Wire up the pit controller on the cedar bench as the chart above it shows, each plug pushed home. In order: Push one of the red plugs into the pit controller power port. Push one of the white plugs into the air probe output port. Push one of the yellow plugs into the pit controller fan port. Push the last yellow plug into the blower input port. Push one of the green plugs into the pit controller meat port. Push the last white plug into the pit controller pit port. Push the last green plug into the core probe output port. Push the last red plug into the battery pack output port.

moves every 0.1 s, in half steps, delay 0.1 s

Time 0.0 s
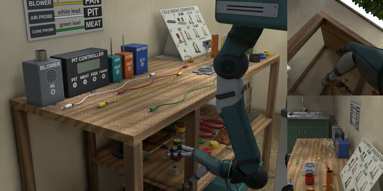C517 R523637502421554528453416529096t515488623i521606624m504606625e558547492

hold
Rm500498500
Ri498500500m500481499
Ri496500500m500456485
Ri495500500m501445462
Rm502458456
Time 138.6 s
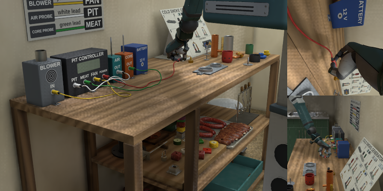C517 R537578654539577549413514547002t519532608i519555609m507545563e558459568

R464486453492450461500t500517488i504481485
R460492454492448463500t499515490i503482487
R459496456493448464500t499516489i504482486
R459498456493446464500t499512491i503485489
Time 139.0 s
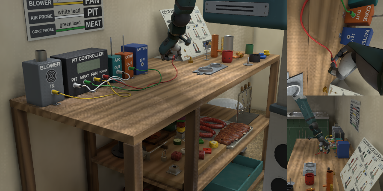C517 R529574645540568561410542512002t519532608i519555609m507545562e553452565

R461502456493444466500t498510493i502487491
R461508458494444468500t498511493i503486491
R458510461495444470500t499512491i503484489
R454514475493446473500t499514490i503483487
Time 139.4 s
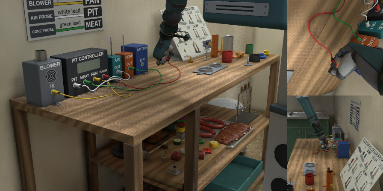C517 R521574636530562572425562477002t519532608i519555609m507545562e547450562

R448520489494450475500t500516489i504481486
R447524506495458478500t500517489i504481485
R452524520496468487500
R462522520497480490500
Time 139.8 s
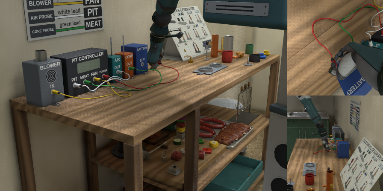C517 R510578634514561578451572452002t518532608i519555609m507545562e542456560

R476516516499488496500
R488506508499494498500
Rt499513491i503484488
R498500501t498509493i502487491m500501499
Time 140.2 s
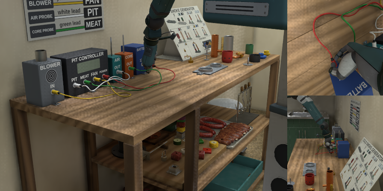C517 R504582637508562578460574446002t518532608i519555609m507545562e540464560

Rt498507495i502489493
hold
Rm500500501
hold
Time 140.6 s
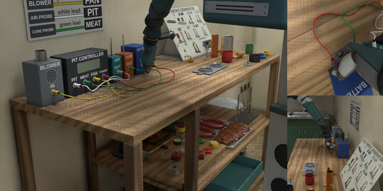C517 R504582638508562578460574446003t517533607i518555610m507546561e540464560

hold
R508500493
R517500488501504502500
R522500491502518508500
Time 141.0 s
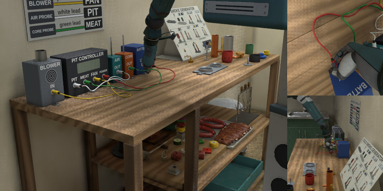C517 R505582637509562578460574446002t517533607i518555610m507546562e540463560

R522500495503532516500
R519500500502544520500
R516500505502550525500t500508494i503486490
R515500508500552527500t500510493i503485489m500499500
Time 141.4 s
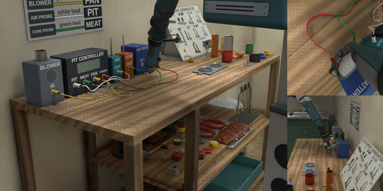C517 R510582636520562575439568460002t517533607i519555610m507546562e541460561

R515502508501552529500t500506496i503488492
R515500508502550531500t500508495i502487491
R514500506502550531500t501510493i504485489
R514500506500550532500t501512492i504483487
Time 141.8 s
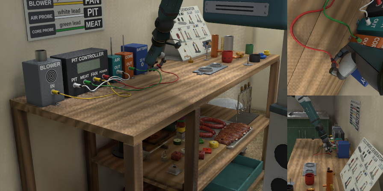C517 R513582637532567567419556484002t517533607i518555610m507545562e543459562

R516500505500548534500t501513491i504482486
R518500509500548534500t501515490i504480485
R520500508501548535500t502516490i505480484
R519500507499548536500
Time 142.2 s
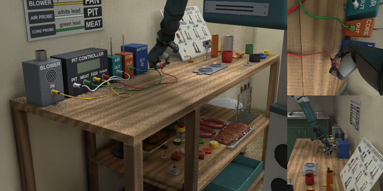C517 R517582638537576553407532519001t517533607i519555609m507545562e546458563

R519498507499546536500t501514491i504482486
R520498508500544538500t501516490i504481485
R519502507499542536500i505480484
R514514506499534530500t501512492i504483487
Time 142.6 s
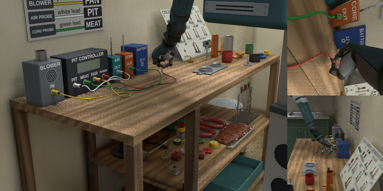C517 R521583639531586541413508549001t517533607i519555609m507545562e549458564

R512524505501524523500t501507495i503486490m500501499
R507532502500514513500t500505496i502488492
R503530501500506506500
R501528497m500500501
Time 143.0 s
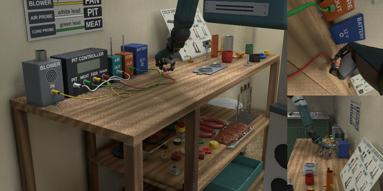C517 R522588640525590536422496562002t517533607i520555609m507546562e551462565

R501520497
R500512500
Rt502505497
Rt502507495i499488491
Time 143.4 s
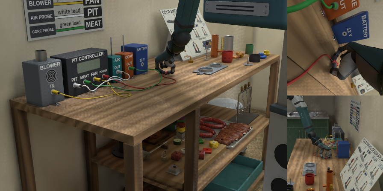C517 R523591640524590537422495562001t516534606i522554609m507546563e551466566

Rt503509495i500486490
R502506499t502508497i499488492
Rt501503499i501495498
Rt500499500i502500500
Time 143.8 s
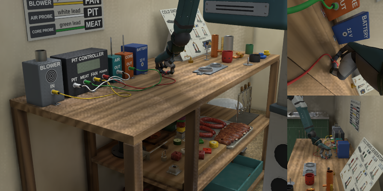C517 R522591640524590537422495562001t516534607i520555609m507546563e551466566

Rt500496500i501502500
Rt500494500i501505499
R502506499t500490500i500515499m500499505
Rt501490501i498516499m500498507
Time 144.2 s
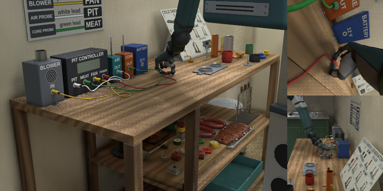C517 R522591640524590537422495562007t516529607i522557607m507546563e551466566

Rt501497500i496515500m500498507
Rt502502500i496507500m499500506
Rt501503499i497498499m499500505
Rt501508497i500488497m500500501
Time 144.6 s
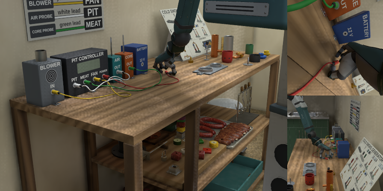C517 R523591640524590537422496562019t516524606i518573607m506544572e551466566

Rt502514495i502482494m500500497
R500498500t502516494i503483493
R500488500t502511497i502490497m500500497
R500474500502498499500t500505499i500496500m500500497
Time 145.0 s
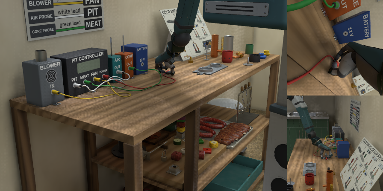C517 R523591640524590537422496562003t518534604i519560603m506544570e551466566

R499456498505494496500t500501500i500500502m500500497
R496442495508490493500t499496500i499504502m500500497
R496440493510488493500t499494501m500500497
R496448493510488493500t500495501i499505501m500501498
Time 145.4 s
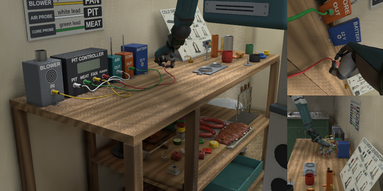C517 R522581639525587542419496558004t518533604i518561606m506544566e551459565

R497464497508490493500t500495502i499505502m500499508
R497478499505494496500i499504501m500500510
R500490500m500499507
R502498499502498499500m500501503
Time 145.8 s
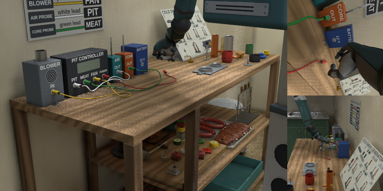C517 R521575638526584548415496553013t517527606i517567608m506543573e550452563

hold
R500500500500500500500
hold
hold
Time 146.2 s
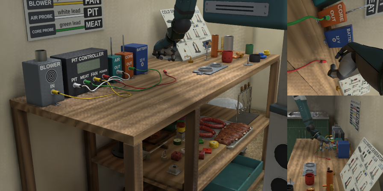C517 R521574638526584548415496553014t517527607i517568608m506544574e550451563

hold
R503508503504498499500t499493501i499506500
R505518509509494495500
R505534517518488490500t499495500
R507544523525486488500
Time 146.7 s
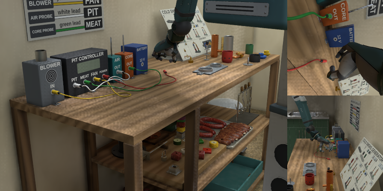C517 R522577640527581553414496550022t517521608i517573608m506544574e550453564

R508546525527486487500t500500499
R507540521524488488500
R504536511514492491500
R501536504507496496500
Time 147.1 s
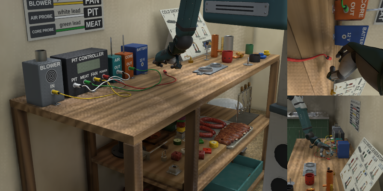C517 R524585645528568568409496541023t517521607i516574608m506544574e551466566

R500530500
R499524498
R497512499
hold
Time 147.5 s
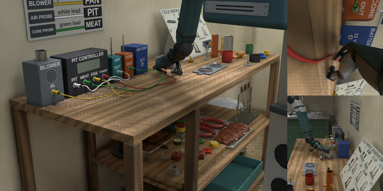C517 R524591645528567569409496540022t515521606i516574608m506544574e551473566

hold
Rt502499501
hold
hold
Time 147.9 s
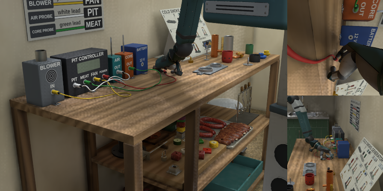C517 R524591645528567569408496540023t515521606i516574608m506544574e551474566

R500504500t503499501
hold
hold
R502502499t503499501
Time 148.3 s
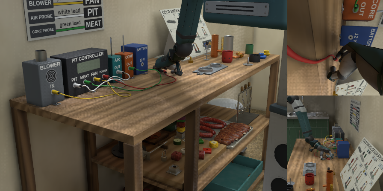C517 R524591645528567569408496540023t515521606i516574608m506544574e551474566

Rt504499501
R502502499501502502500
Rt503498501
Rt503498501
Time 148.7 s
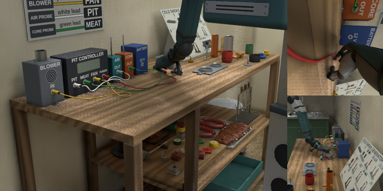C517 R524590645528567569409496541022t516521606i516574608m506544574e551473566

hold
Rt502505501i501494500
Rt501511500i501488500
Ri501488500
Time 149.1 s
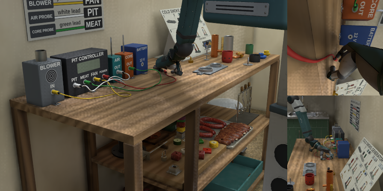C517 R524590645528567569409496541020t516522606i517571608m506544574e551473566

R500504500500500500500t502509500i501495500
Ri501496500
Rt501496499i501496498m500500499
Rt501503497i502488495m500500497
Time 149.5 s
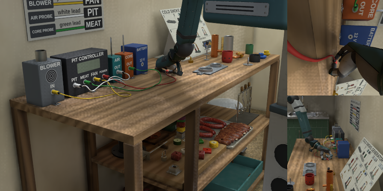C517 R524590645528567569409496541005t517532606i518562608m506544574e551473566

Rt502511494i503483491
R500502500498500501500t502514494i503484492m500500497
R500502500494502502500t503514494m500500497
R500502500489506506500t502512495i502487494m500500497
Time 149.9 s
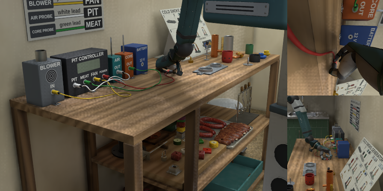C517 R524591645528567569409496541002t517532605i519557606m506544571e551474566

R501504502483510507500t502508496i502490495m500500497
R501504502482512510500t501504497i501492496m500500497
R502506499480512511500t501502498i500494497m500500497
R502506499480514511500t500500499i500495498m500500497
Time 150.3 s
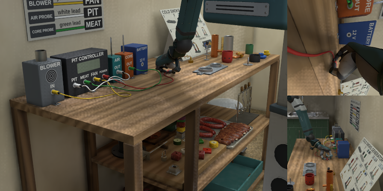C517 R524591645528576559412495547002t517533606i519557608m506544567e551471566

R502504499482512510500t501498499i501496498m500500497
R500504500485510507500i501497499m500501499
R502504499491506505500t500498500m500500501
Ri500499500m500500503
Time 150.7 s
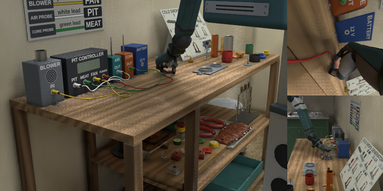C517 R524591645527583549416496554003t517532605i519556607m506544564e552470566

R501504497m500499504
Rm500500504
Rt501502499i500497499m500500503
Rt501508497i501492496m500500501
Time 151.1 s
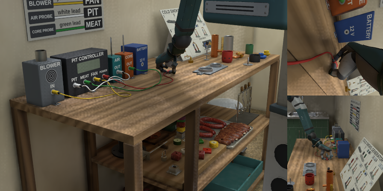C517 R524591645527584548417495555004t517530606i519556607m506544568e552470566

Rt502514494i503487493m500500498
Rt502517492i503484490m500500497
Ri504483489m500500497
Rt502517490i504481488m500500497
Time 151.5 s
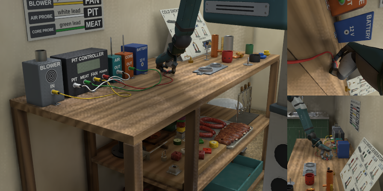C517 R524591645527584548417495555002t517533606i519556608m507544567e552469566

Rm500500497
hold
hold
R504496501i504481487m500501499
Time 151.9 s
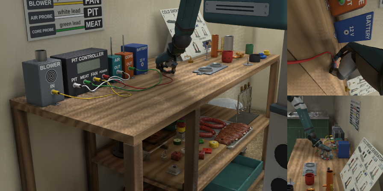C517 R524591645527584548417495555001t517533607i519556608m507544564e552469566

R504482499499500498500
R499460498500494494500t502515490i504482487m500501499
R494448494500486485500t501511493i503486490m500501499
R488458487498474473500t501507495i502489493
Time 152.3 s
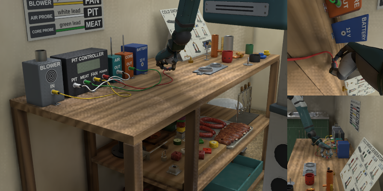C517 R524585644528583549415498553002t517533607i519556609m507545563e552465566

R486476481497464463500
R485488480497458459500
R486492477497456459500
R486492477498454461500
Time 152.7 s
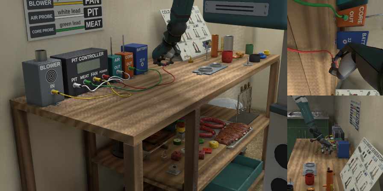C517 R521580641535575556407522529002t518533607i518556609m506545562e549457564

R486492477496454461500
R486492477496452461500
R487492479497452463500t500508495
R488492476495450466500t499507496
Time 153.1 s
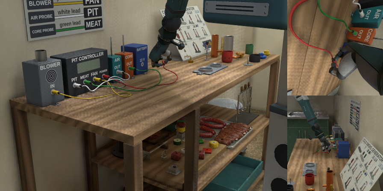C517 R518578636534566567412548497002t518533607i519556609m506545562e546454562

R489492478495450466500t500508495i503488492
R486494481496450468500t499507496i502489493
R481496485495450470500t500508495i503488492
R472506496495452472500t500509494i503487491
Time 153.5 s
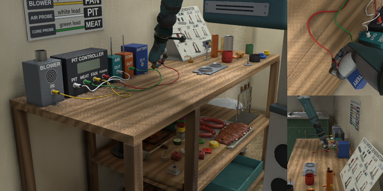C517 R515577632523561575433566467002t517533607i518556609m506545562e544452560

R464514512495456478500t500511493i503485490
R461520521497466484500t501513492i504483488
R464518524496478489500t501515491i504482487
R474514519498486494500t501517489i504481485
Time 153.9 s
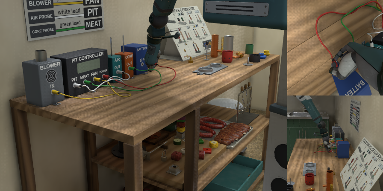C517 R507580635510561578455573449002t517533607i519556609m506545562e541457560

R483508514499492498500
Rt501515491i504482487
Rt500511494i503485490
R500500500500500500500t500506496i502489493m500500499
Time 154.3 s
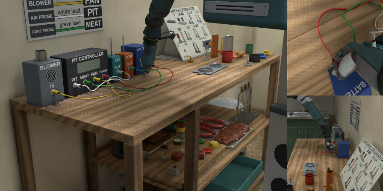C517 R504581637508562578460574446002t517533607i519556609m506545562e540463560

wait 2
Rm500500501
hold
R494500502503498501500
R489500506504496501500
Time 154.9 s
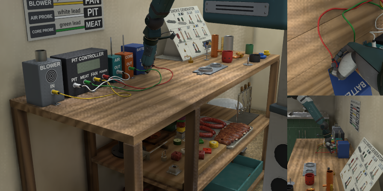C517 R504581637508562578460574446002t517533607i519556609m506545562e540464560

R488498508506494500500
R490498507507494502500
R491498505
R494500502503496501500
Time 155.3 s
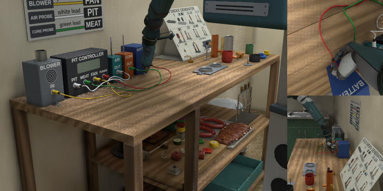C517 R502581639504559581461576448002t517533607i519556609m506545563e539464560

hold
hold
R500500500500500500500
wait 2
R499498503
R499498503500498500500
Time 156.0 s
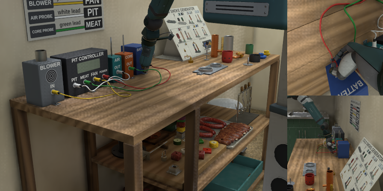C517 R501581639503557582462576448002t517533607i519556609m506545563e539465560

R497498503
R497500503
R495500504
R495500504
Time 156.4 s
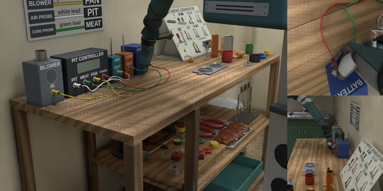C517 R500581640503557582462576448002t517533607i519556609m506545563e539465560

R495500504
R495500504t499506496i503488492
hold
Rt499507496i503487491
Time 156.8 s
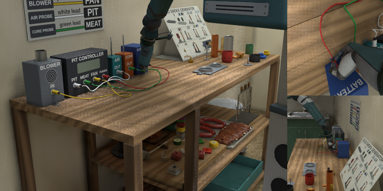C517 R499581641503558582462576447002t517533607i518556609m506546563e539466560

Rt499509495i503486490
Rt500511494i504484489
Rt500513493i504483487
Rt500514492i504482486
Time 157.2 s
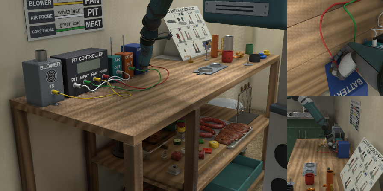C517 R499581641503558582462576448002t517533607i519556609m506546563e539467560

Rt501516490i505480484
R497498503
R496498506
R496496506
